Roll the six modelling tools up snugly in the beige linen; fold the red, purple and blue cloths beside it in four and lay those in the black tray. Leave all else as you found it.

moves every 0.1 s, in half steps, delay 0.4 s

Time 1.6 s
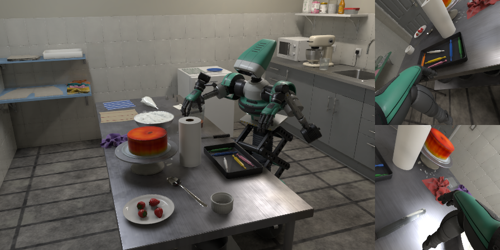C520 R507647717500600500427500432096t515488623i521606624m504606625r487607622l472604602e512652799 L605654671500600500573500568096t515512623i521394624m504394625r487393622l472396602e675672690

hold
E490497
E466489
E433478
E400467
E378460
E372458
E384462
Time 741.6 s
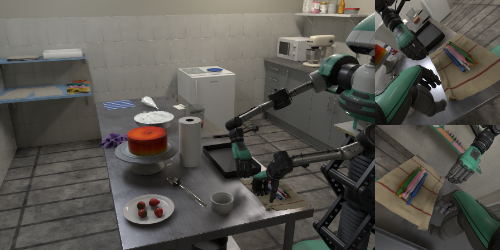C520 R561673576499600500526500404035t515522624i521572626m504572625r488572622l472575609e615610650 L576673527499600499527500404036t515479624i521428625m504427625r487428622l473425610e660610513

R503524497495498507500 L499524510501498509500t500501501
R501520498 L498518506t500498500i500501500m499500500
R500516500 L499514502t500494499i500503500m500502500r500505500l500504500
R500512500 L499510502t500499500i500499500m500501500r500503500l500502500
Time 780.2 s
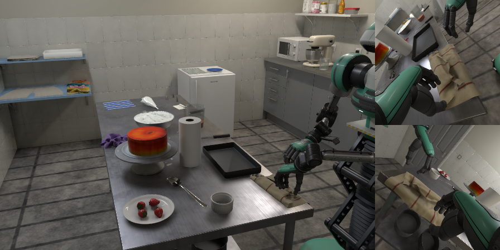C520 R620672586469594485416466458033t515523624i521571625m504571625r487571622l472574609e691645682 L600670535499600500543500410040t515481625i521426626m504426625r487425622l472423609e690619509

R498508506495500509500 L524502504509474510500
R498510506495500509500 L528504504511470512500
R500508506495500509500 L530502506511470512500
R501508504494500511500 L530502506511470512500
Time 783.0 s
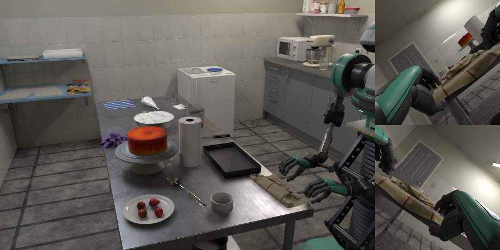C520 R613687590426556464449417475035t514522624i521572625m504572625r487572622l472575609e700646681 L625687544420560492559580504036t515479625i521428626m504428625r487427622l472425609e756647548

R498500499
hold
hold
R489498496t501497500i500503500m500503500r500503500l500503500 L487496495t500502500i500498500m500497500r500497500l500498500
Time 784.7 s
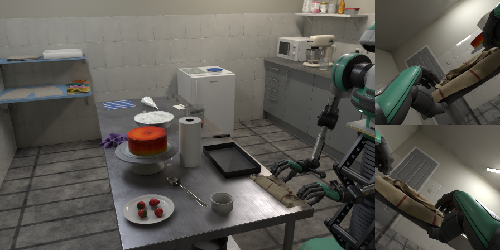C520 R603687587422550462455414477047t515515624i521578625m504578625r487579622l472581609e690647676 L617688543415550486549586509048t515485625i521422626m504422625r487422622l472419609e746650553

R498492499 L496494499
R500492500500502500500 L498496499
R502492501 L498494499499500502500
R503490499 L498492499
R503490499 L500492500
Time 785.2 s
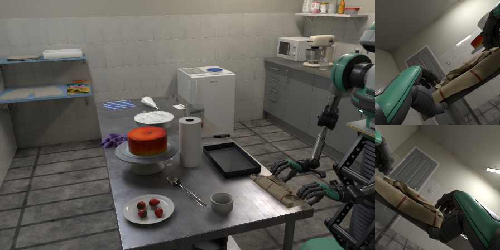C520 R603686587422550462455414478047t515515624i521578625m504578625r487579622l472581609e691647676 L617687543415550485550586509048t515485625i521422626m504422625r487422622l472419609e746650553

R502492501 L502492501
R502494501 L502492501
R502492501 L504492501
R502492501 L504492501
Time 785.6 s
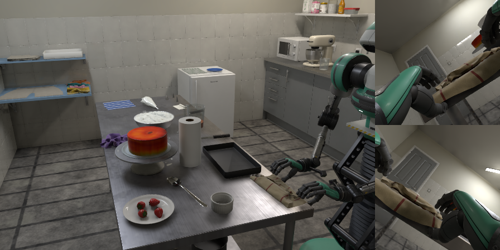C520 R603684587422550462455414478047t515515624i521578625m504578625r487579622l472581609e692647676 L616686542415550484549587508049t515486625i521422626m504422625r487422622l472419609e746650553

R501494503 L504494501
R503494503 L504494501
R504494501 L506492502
R504494501 L506492502
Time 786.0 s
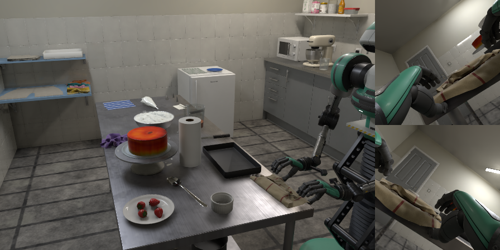C520 R604683587422550462455414478047t515515624i521578625m504578625r487579622l472581609e692647677 L617684543415550484549587509048t515485625i521422626m504422625r487422622l472419609e747650554

R504494501 L506494502
R504494501 L506494502
R502494501 L506492502
L504492501
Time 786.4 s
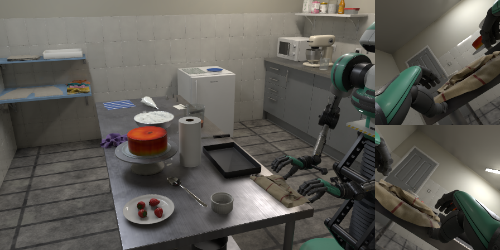C520 R604682587422550462455414478047t515515624i521578625m504578625r487579622l472581609e693647678 L618683543415550484549587509048t515485625i521422626m504422625r487422622l472419609e749649554

R500496500 L502494501
L500496500
hold
hold
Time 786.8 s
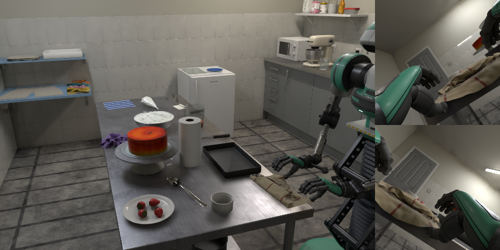C520 R605681587422550462455414478047t515515624i521578625m504578625r487579622l472581609e694647679 L619681543415550484549587509048t515485625i521422626m504422625r487422622l472419609e750649555

R500502500497500501500t500506500i500495500m500495500r500494500l500495500 L500502500t500493500i500506500m500505500r500505500l500506500
R500506500497498501500 L500504500500502500500
R500508500i500495500r500494500l500495500 L500506500t500494500i500506500m500505500r500505500l500506500
R500508500t500504500i500496500m500496500r500496500l500496500 L498508499t500499500i500501500m500501500r500506500l500505500
Rt500502500i500499500m500499500r500495500l500495500 Lt500495499i500503499m500501500r500507500l500506500
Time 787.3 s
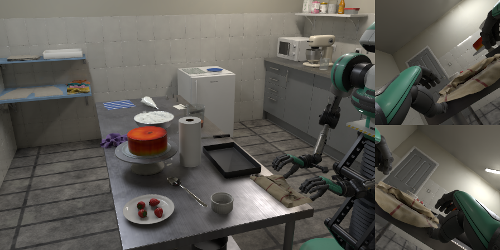C520 R605680587422550462455413478047t515516624i521578625m504578625r487579622l472581609e694647679 L619681543415550484549587509048t515485625i521422626m504422625r487422622l472419609e751649555

R500502500t500503500i500499500m500499500r500495500l501495500 Lt500498500i500502500m500502500r500502500l500501500
Rt500499500r500499500l501499500 Lt500497500i500502500m500501500r500503500l500503500
Rt500503500i500498500m500499500r500497500l500497500 Lt501494499i500504500m500502500r500502500l500503500
Rt500502500i500498500m500498500r500496500l500497500 Lt500497500i500503500m500504500r500501500l500501500
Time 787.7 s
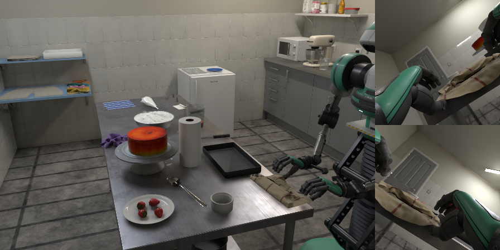C520 R605682587422549461456413478034t515522624i521571625m504572625r487572622l472574609e692647679 L619682543415550485549587508036t515479625i521428626m504427625r487429622l472427609e750649554

R502502501503500499500t500504500i500495500m500492500r500494500l500495500 L503504499t500496500i500505500m500505500r500505500l501505500
R502504501t500504500m500496500l500495500 L503508499503500499500t500497500i500504500m500505500
R502508501t500504500i500495500m500495500 L503508499t500496500i500505500m500505500
R502508501t500504500i500495500m500496500e506504494 L503506499t500499500i500501500m500502500l500502500
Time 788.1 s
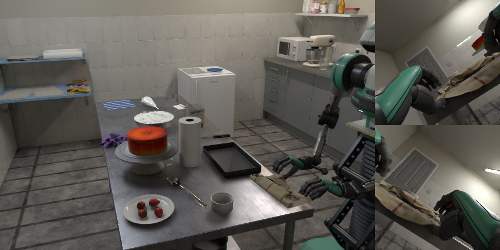C520 R605682587422549461456413478032t515524624i521570625m504571625r487568622l472570609e692647679 L619682543415550485549587508027t515473624i521432625m504429625r487433622l472431609e750649554

Rt499502500i500498500m500499500r500499500e508504494 Lt500497499i500502499r500503500l500503500
Rt500504499i500498500m500499500r500497500l500497500 Lt500499500i500501500m500502500r500500499l499500500
Rt500501500m500499500r500500499l500501500 L500500500t500498500i500502500m500501500r500504500l500503500
Rt500502500i500498500m500499500r500497500l500497500 Lt500495499i500503500m500502500r500503500l500503500
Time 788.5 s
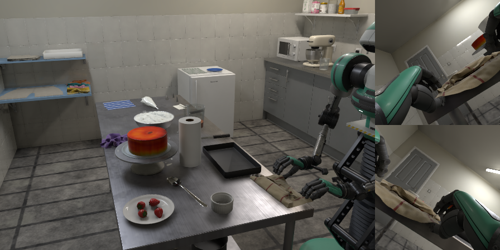C520 R605684588422550462455413478020t516529624i521564625m504564625r487563622l472564609e693647678 L619684543415550486549586509018t515469624i521437625m504436625r487438622l473436609e750649553

R500500500500502500500t500503500m500499500r500497500l500497500 Lt499501500i500499500m499500500r500499500l500499500
Rt500501500i501500500m500499500r500501500l500501500 Lt499501500i500499500m500501500r500497500l500497500
Ri500501500r500501500l501500500
Rr500503500l500503500 Lt500501501
